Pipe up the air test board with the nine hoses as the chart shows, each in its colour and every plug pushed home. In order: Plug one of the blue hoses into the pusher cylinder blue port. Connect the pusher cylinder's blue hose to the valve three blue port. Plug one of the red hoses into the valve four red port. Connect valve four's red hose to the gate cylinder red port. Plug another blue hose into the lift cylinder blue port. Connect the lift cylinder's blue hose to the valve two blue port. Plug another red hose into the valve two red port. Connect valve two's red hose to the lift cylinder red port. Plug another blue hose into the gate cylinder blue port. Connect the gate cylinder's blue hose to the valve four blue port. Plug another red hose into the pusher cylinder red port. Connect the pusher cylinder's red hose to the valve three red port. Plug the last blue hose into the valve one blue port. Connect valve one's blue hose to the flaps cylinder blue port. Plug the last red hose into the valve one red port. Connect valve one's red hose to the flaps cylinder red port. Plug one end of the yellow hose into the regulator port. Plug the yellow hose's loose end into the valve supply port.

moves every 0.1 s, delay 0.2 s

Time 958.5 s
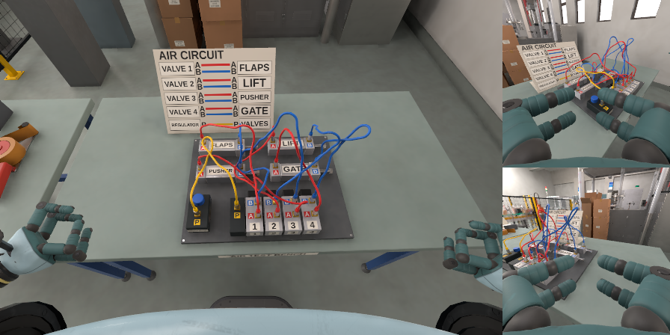C558 R607620290457509590590500544026t519479609i519521609m481521609r481479609e625539251 L415615297569514571572499431026t519521609i519479609m481479609r481521609e415594193 E500557

hold
hold
L499500500
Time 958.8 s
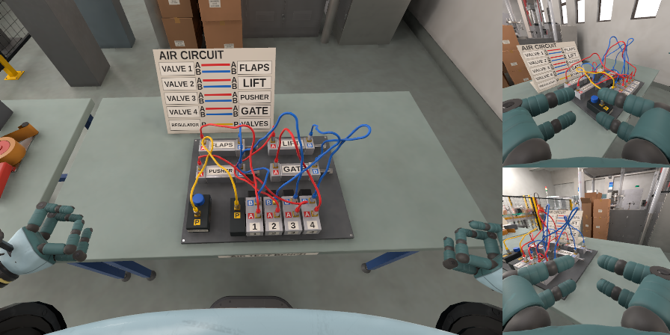C558 R607620290457509590590500544026t519479609i519521609m481521609r481479609e625539251 L415615297569514571572499431026t519521609i519479609m481479609r481521609e415594193 E500557

hold
hold
hold
hold
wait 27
done
